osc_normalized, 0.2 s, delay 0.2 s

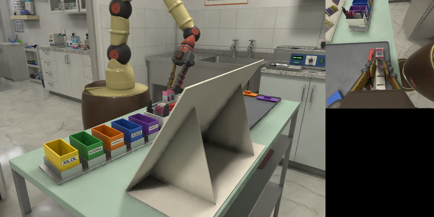R 372 -141 959, -18 -54 -82, -94 33 -1, 25. Base. Camera 654 -1190 1226, -28 90 -32, 95 30 0

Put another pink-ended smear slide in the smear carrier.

[0.001, 0.000, 0.152, 0.000, 0.000, 0.000, 0.74, 0.000, 0.000, 0.000]
